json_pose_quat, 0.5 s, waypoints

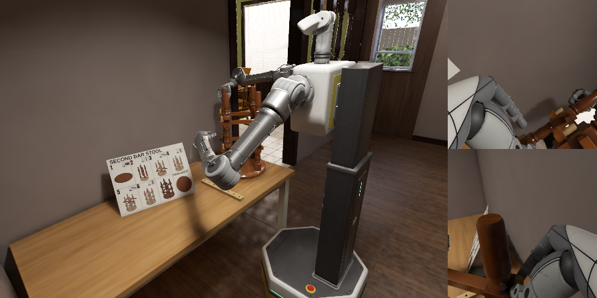R 735 -128 1033, -39 43 -82, 72 70 2, 0, tips 17 40 134, 17 63 135, 7 49 68, -11 47 60. L 575 167 932, 1 -100 0, -100 -1 0, 14, tips 15 -30 134, 16 -72 136, 7 -47 80, -11 -44 71. Base. Camera -406 1129 1411, 63 -68 -39, -75 -67 -4
{"right": {"position": [0.735, -0.128, 1.033], "rotation": [0.274, -0.369, -0.879, -0.127], "gripper": 0.000, "thumb": [0.017, 0.040, 0.134], "index": [0.017, 0.063, 0.135], "middle": [0.007, 0.049, 0.068], "ring": [-0.011, 0.047, 0.060]}, "left": {"position": [0.575, 0.167, 0.932], "rotation": [0.495, 0.504, -0.497, 0.503], "gripper": 0.014, "thumb": [0.015, -0.030, 0.134], "index": [0.016, -0.072, 0.136], "middle": [0.007, -0.047, 0.080], "ring": [-0.011, -0.044, 0.071]}, "base": [0.000, 0.000, 0.000]}

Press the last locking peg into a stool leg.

{"right": {"position": [0.734, -0.128, 1.026], "rotation": [0.274, -0.369, -0.879, -0.126], "thumb": [0.018, 0.067, 0.122], "index": [0.022, 0.036, 0.122], "middle": [0.007, 0.049, 0.067]}, "left": {"gripper": 0.013, "middle": [0.007, -0.047, 0.079]}}
